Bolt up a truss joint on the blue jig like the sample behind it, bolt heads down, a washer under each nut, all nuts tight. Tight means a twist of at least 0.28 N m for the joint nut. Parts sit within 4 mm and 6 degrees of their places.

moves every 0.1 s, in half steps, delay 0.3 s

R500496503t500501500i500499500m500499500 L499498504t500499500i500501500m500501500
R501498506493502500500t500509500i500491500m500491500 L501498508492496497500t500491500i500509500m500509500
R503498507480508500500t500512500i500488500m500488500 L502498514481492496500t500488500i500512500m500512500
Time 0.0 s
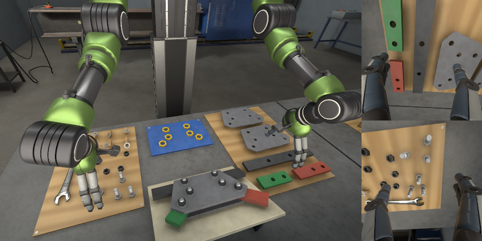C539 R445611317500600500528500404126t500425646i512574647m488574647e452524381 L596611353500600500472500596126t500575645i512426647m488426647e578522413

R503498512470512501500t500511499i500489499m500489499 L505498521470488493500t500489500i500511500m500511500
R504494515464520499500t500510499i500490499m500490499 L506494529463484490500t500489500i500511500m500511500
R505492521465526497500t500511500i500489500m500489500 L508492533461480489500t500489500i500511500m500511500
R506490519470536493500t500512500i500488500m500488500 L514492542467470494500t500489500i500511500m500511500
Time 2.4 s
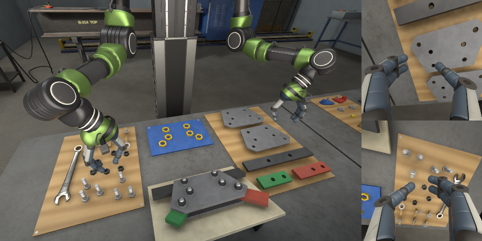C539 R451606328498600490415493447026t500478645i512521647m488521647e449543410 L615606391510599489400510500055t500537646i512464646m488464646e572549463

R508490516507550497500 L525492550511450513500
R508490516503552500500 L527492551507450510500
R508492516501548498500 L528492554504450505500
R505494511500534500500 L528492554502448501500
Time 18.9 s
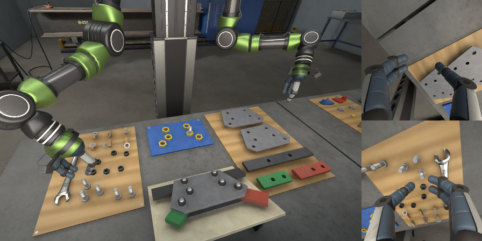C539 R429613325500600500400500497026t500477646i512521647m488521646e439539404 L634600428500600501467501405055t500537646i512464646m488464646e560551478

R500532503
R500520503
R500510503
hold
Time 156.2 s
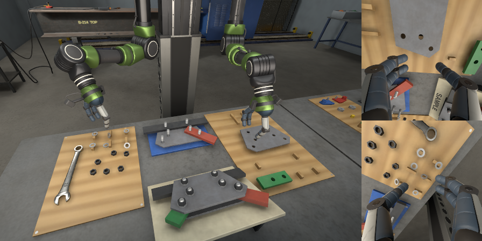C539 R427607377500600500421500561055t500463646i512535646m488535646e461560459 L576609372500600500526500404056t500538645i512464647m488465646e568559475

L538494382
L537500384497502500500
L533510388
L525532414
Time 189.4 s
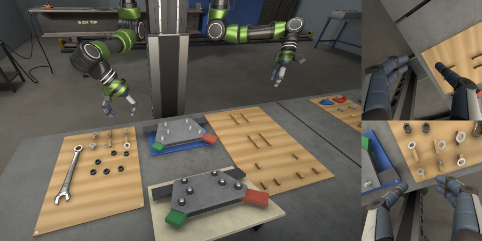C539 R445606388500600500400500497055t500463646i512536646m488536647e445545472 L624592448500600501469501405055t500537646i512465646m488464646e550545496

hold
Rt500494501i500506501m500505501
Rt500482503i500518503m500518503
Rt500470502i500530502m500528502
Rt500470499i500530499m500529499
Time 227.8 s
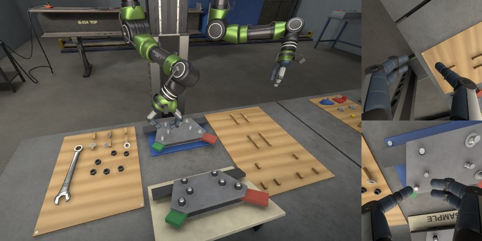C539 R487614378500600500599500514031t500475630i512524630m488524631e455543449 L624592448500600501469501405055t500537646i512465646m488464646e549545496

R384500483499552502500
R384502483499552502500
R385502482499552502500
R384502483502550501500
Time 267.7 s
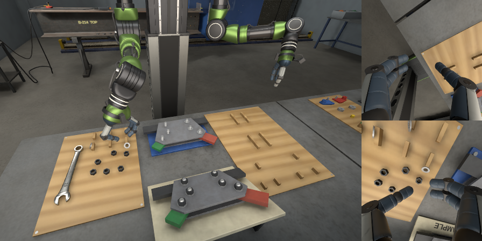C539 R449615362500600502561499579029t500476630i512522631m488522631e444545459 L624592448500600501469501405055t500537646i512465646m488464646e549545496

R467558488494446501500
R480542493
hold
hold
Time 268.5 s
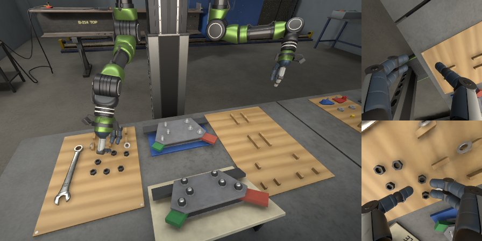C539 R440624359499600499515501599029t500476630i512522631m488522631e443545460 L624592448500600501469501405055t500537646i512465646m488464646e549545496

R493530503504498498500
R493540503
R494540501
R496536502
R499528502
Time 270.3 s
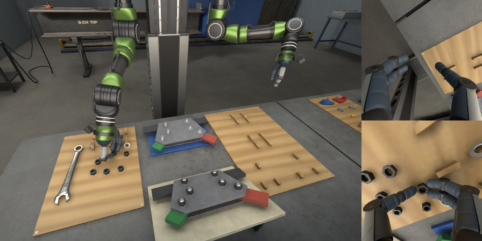C539 R440633359500600501514499599015t500483629i512515631m488516631e443545456 L624592448500600501469501405055t500537646i512465646m488464646e549545496

Rt500499500i500495500
R499500502t500502500i500500499m500498500
R499498502t500504499i500500499m500497500
R499492502
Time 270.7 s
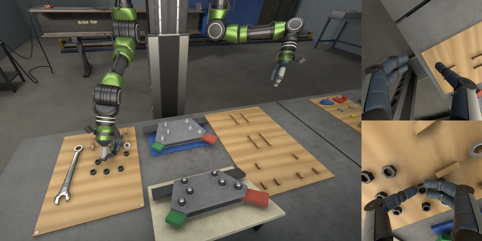C539 R440633359500600501514499599013t500483629i512510631m488516630e443545456 L624592448500600501469501405055t500537646i512465646m488464646e549545496

R499486502i500499499m500497499
R499480502i500498499m500496499
R500472500t500503499m500496498
R499452502
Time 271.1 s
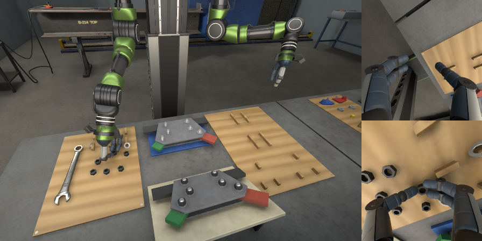C539 R440633359500600501514499599011t500485629i512511630m488515631e443545456 L624592448500600501469501405055t500537646i512465646m488464646e549545496

R502432504
R522420511500502500500
R548422519500506500500
R578442532500508500500
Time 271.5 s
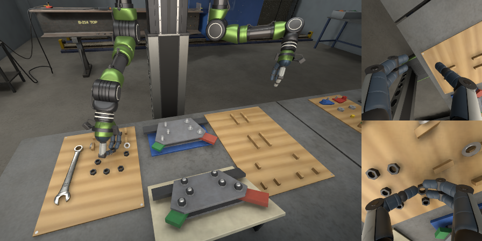C539 R440626359500600501514499599011t500485629i512510630m488515631e443545459 L624592448500600501469501405055t500537646i512465646m488464646e549545496

R603466542500510500500
R617486547500512500500
R623496549500512500500
R627500549500512500500
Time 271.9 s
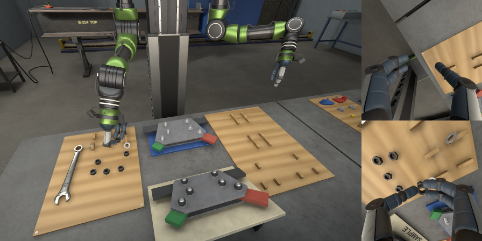C539 R450616363500600501517499598011t500485629i512510630m488515631e443545464 L624592448500600501469501405055t500537646i512465646m488464646e549545496

R629500551500512497500
R629500551500512497500
R627500552500514497500
R627500552501514498500
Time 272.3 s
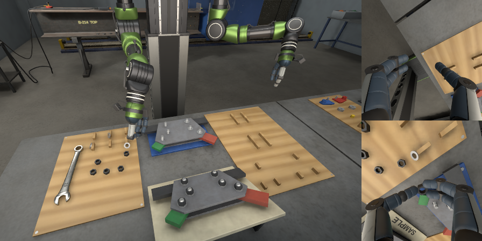C539 R470616370499600500524500597011t500485629i512510630m488515631e443545466 L624592448500600501469501405055t500537646i512465646m488464646e549545496

R626500551501512498500
R626500551501512498500
R626498551500512500500
R629498551500512500500
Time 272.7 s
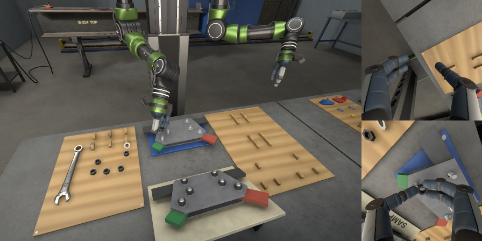C539 R488616377500600500530500595011t500485629i512510630m488515631e444545464 L624592448500600501469501405055t500537646i512465646m488464646e549545496

R622496546501512498500
R589498534
R549498521501506498500
hold
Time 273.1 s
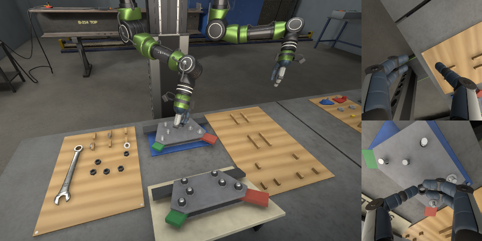C539 R508616385500600500536500593010t500485629i512510630m488515631e450545459 L624592448500600501469501405055t500537646i512465646m488464646e549545496

R505498504
hold
hold
R496504502
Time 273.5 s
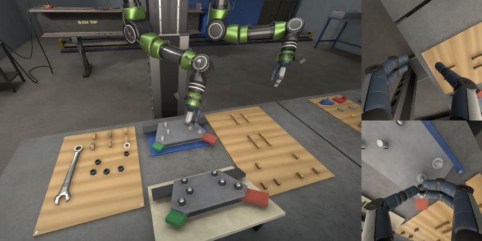C539 R517616388500600500539500592010t500485629i512510630m488515631e456544455 L624593448500600501469501405055t500537646i512465646m488464646e549545496

R493508503
R489514505
R488514506t500503498i500499500
R488516506
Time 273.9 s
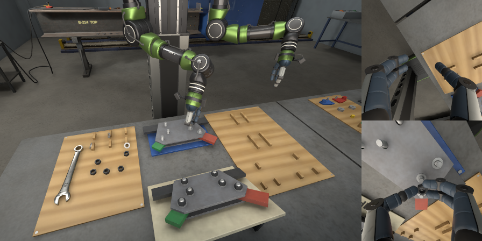C539 R517617389500600500540499592010t500485629i512510630m488515631e456544455 L624592448500600501469501405055t500537646i512465646m488464646e549545496

R489514505
R494512501
R498510499
R501508498
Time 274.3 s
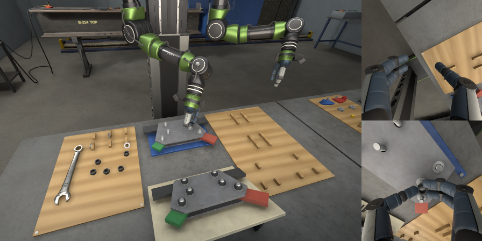C539 R515619389500600500539499592010t500485629i512510631m488515631e455544456 L624592448500600501469501405055t500537646i512465646m488464646e549545496

R503506500
R503506500
R503506500
R500508500
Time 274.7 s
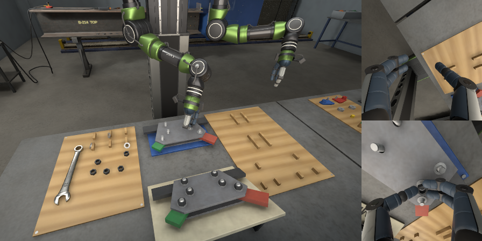C539 R515621389500600501539499592010t500485629i512510631m488515631e455544456 L624592448500600501469501405055t500537646i512465646m488464646e549545496

R497510500
Ri500498499
Rt500501500
hold
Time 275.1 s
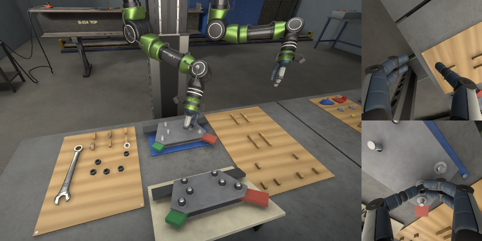C539 R516622389501600500539499592009t500486628i512511631m488515630e456544455 L624592448500600501469501405055t500537646i512465646m488464646e549545496

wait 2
R494498501
R494490501
R497484500
R500478500
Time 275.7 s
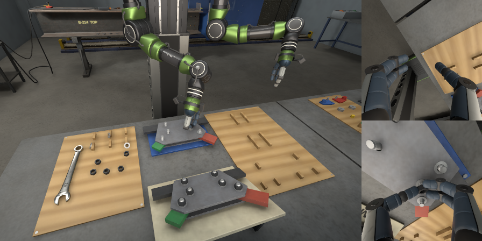C539 R516622389501600500539499592009t500486628i512510630m488515630e456544455 L624592448500600501469501405055t500537646i512465646m488464646e550545496

R504472498t500501500
R507472497i500499499
R507480497
Rt500501500
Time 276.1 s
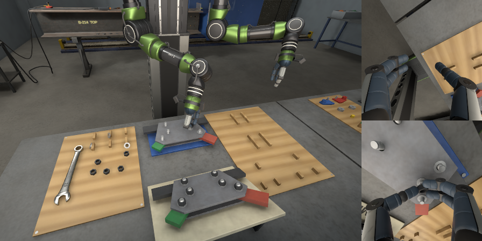C539 R516619388500600500540499592009t500486628i512510631m488515630e455544455 L624593448500600501469501405055t500537646i512465646m488464646e549545496

hold
hold
hold
R478498496
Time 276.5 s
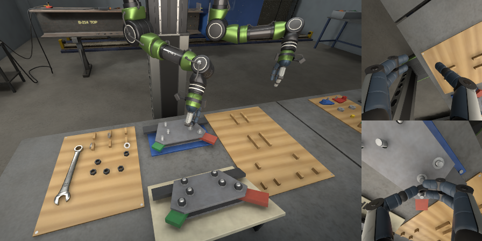C539 R517617388500600500539499592010t500485629i512510630m488514630e456544455 L624592448500600501469501405055t500537646i512465646m488464646e549545496

R457496491
R438498487
R433502487499500502500
R444512489
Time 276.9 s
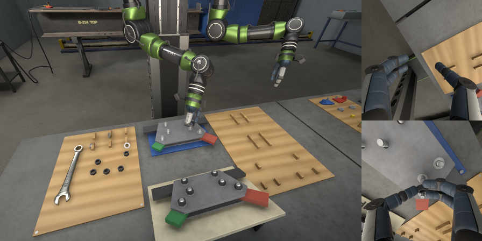C539 R515617387501600500540499592010t500485629i512510630m488514630e455544456 L624593448500600501469501405055t500537646i512465646m488464646e549545496

R457524494
R475530497
R486532499
R492526501
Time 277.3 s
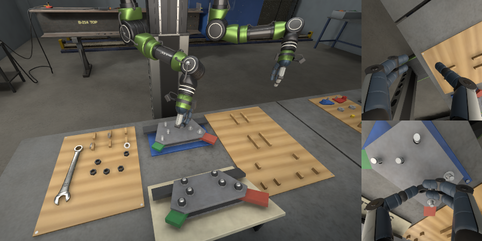C539 R507617385500600500539500592010t500485629i512510630m488514630e451545458 L624592448500600501469501405055t500537646i512465646m488464646e549545496

R496518502
R496514502
R497512500
Ri500500501
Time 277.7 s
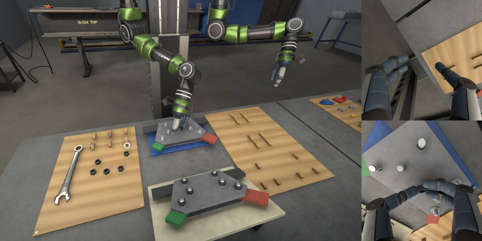C539 R504622385500600500539500592010t500485629i512510630m488514630e450545458 L624592448500600501469501405055t500537646i512465646m488464646e549545496

hold
Rt500502499
Ri500499499
Rt500503499
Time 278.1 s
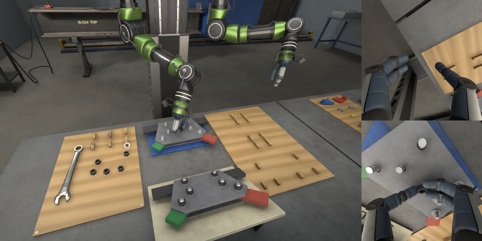C539 R504624385500600500540500592010t500485629i512510630m488514630e450545458 L624592448500600501469501405055t500537646i512465646m488464646e549545496

hold
Rt500502500m500498500
Rt500501500m500499500
Rt500499500i500501500m500501500
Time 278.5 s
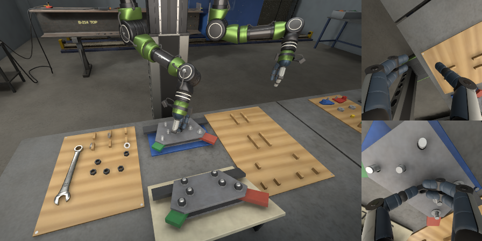C539 R504624385500600500540500592010t500485629i512510630m488515630e451545458 L624592448500600501469501405055t500537646i512465646m488464646e550545496

Rt500497500i500502500m500502500
Rt500496500i500504500m500504500
Rt500496500i500505500m500505500
Rt500493500i500510500m500507500
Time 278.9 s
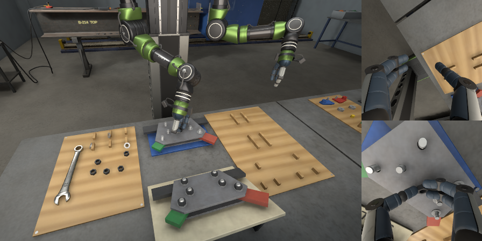C539 R504624385500600500540500592012t500484629i512511630m488516630e451545458 L624592448500600501469501405055t500537646i512465646m488464646e550545496

Rt500495500m500504500
Rm500502501
hold
hold
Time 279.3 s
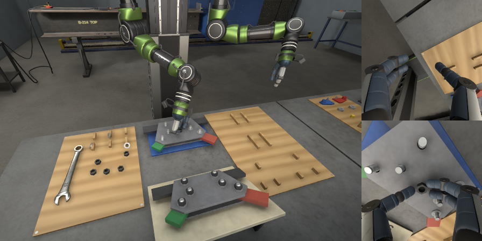C539 R504624385500600500540500592024t500478629i512518630m488521630e451545458 L624592448500600501469501405055t500537646i512465646m488464646e549545496

Ri500501500
hold
R498494503
R498488503
R498482503
R499482502
R499486502
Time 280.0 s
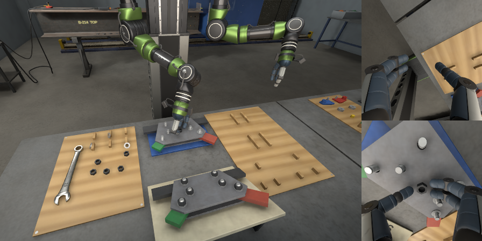C539 R504624385500600500540500592029t500476629i512523630m488522631e450545458 L624592448500600501469501405055t500537646i512465646m488464646e549545496

hold
hold
hold
hold
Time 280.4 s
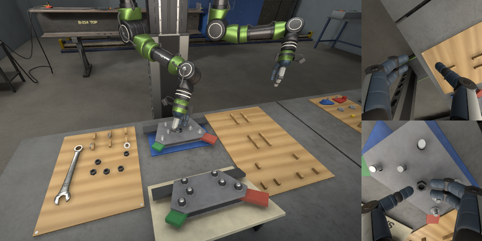C539 R504622385500600500540500592029t500476629i512523630m488522631e450545459 L624592448500600501469501405055t500537646i512465646m488464646e549545496

R497500500498484499500
R497500500498470499500
R497500500500458500500
R498500499500454500500
R498500499500452500500
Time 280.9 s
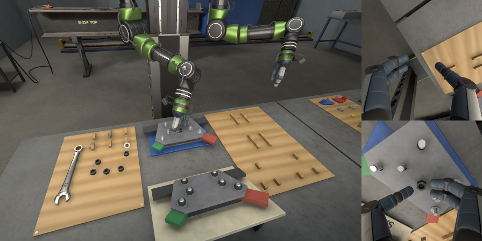C539 R504621385500600500536500593029t500476629i512523630m488522631e449545459 L624592448500600501469501405055t500537646i512465646m488464646e549545496

R500500500498452499500
R500500500498452499500
R498502499498452499500
R498502499500452497500
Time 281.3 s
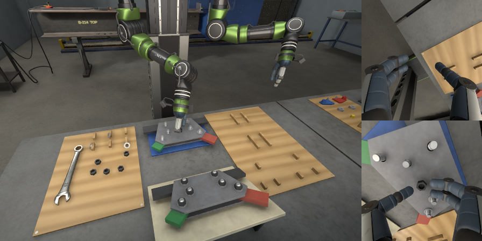C539 R504622385500600500515500599029t500476629i512523630m488522631e447545461 L624592448500600501469501405055t500537646i512465646m488464646e549545496

R498500499501452498500
R499500502501452498500
R499502502500452500500
R497506500498458499500
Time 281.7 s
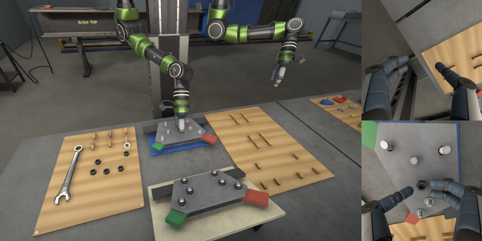C539 R505622385500600500485500599029t500476629i512523630m488522631e444545464 L624592448500600501469501405055t500537646i512465646m488464646e549545496

R497510500498464499500
R497514500
R497518500
hold
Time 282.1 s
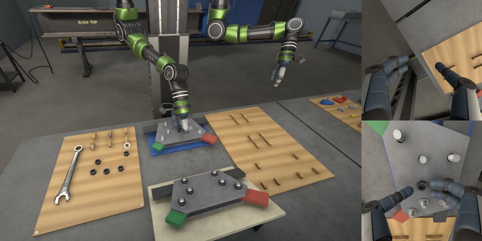C539 R505623385500600500461500592029t500476629i512523630m488522631e443545465 L624592448500600501469501405055t500537646i512465646m488464646e549545496

R499508502500498500500
Rt500500501
hold
Rt500499502
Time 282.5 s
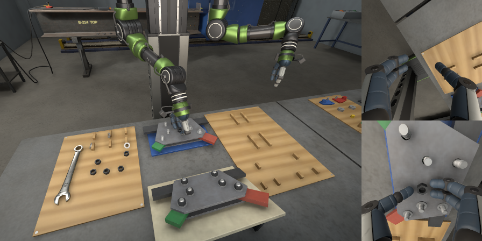C539 R505625384500600500455500589028t500477628i512523630m488522631e444545464 L624592448500600501469501405055t500537646i512465646m488464646e549545496

hold
Rt500502502i500496500m500496500
Rt500504501i500495500m500495500
Ri500495500m500495500
Rt500505500i500495500m500495500
Rt500504501i500495500m500495500
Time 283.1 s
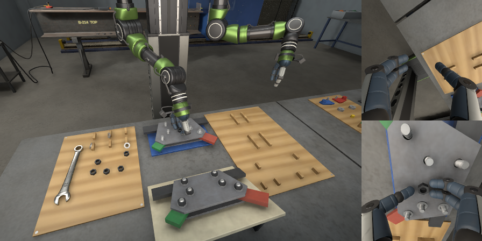C539 R505625384501600499454501589023t500479629i512520630m488520631e444545464 L624592448500600501469501405055t500537646i512465646m488464646e550545496

Rt500504501i500495500m500495500
Rt500499501i500495500m500495500
Rt500500499i500500499m500499499
Rt500503498i500499498m500499498
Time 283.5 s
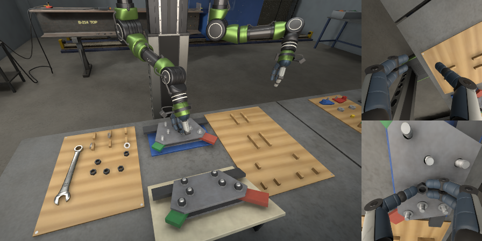C539 R505625384501600500454501589014t500484629i512515631m488515631e444545464 L624592448500600501469501405055t500537646i512465646m488464646e550545496

Rt500503499i500500499
Ri500499499
hold
hold
R495496504
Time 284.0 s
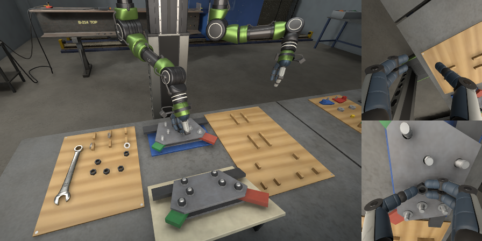C539 R505625384500600500454500589012t500485628i512514630m488514630e444545464 L624592448500600501469501405055t500537646i512465646m488464646e550545496

R495488504
R498480503
R500474500
R504464501500508500500
R509458501500516500500
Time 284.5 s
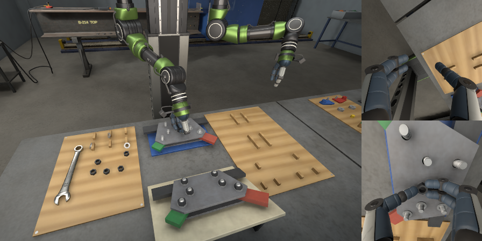C539 R504624385500600500454500589012t500485628i512514630m488514630e443545465 L624592448500600501469501405055t500537646i512465646m488464646e549545496

R514462505500528500500
R518474506500538500500
R521486508500546500500
R523492506500548500500
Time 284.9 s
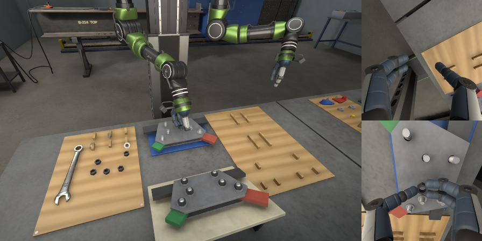C539 R506618385500600500460500592012t500485628i512514630m488514630e443545465 L624592448500600501469501405055t500537646i512465646m488464646e549545496

R523496506498550499500
R523496506498550499500
R524496508500550500500
R524498508500548500500
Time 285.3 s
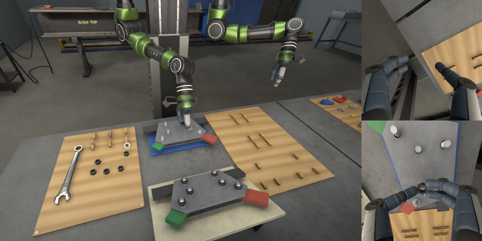C539 R509617386500600500481500598012t500485628i512514630m488514630e445545463 L624592448500600501469501405055t500537646i512465646m488464646e549545496

R523500506499548502500
R521500508499548502500
R521500508500548500500
R520500510500546500500
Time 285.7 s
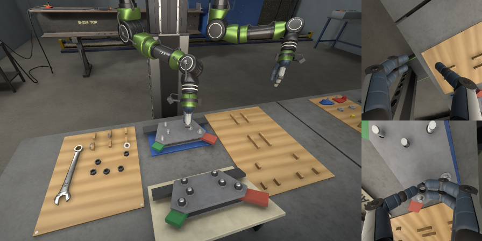C539 R513616387501600500512500599012t500485628i512514630m488514630e450545459 L624592448500600501469501405055t500537646i512465646m488464646e549545496

R514498508500534500500
hold
hold
hold
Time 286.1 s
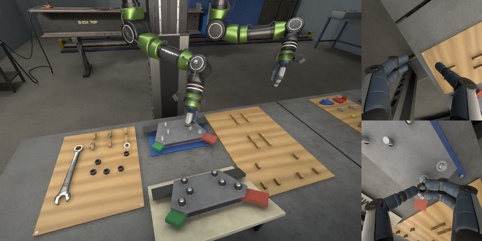C539 R516617388500600500534500594012t500485628i512514630m488514630e454545456 L624592448500600501469501405055t500537646i512465646m488464646e549545496

hold
hold
R494506501
R490514503
R488520506
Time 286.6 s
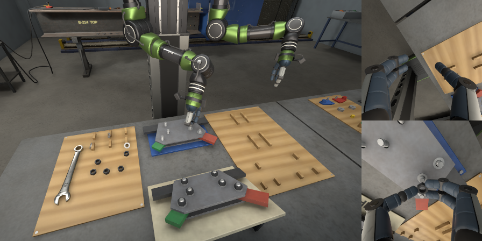C539 R517616388500600500539500592012t500485628i512514630m488514630e456544455 L624592448500600501469501405055t500537646i512465646m488464646e549545496

R488520506
R489514505
hold
hold
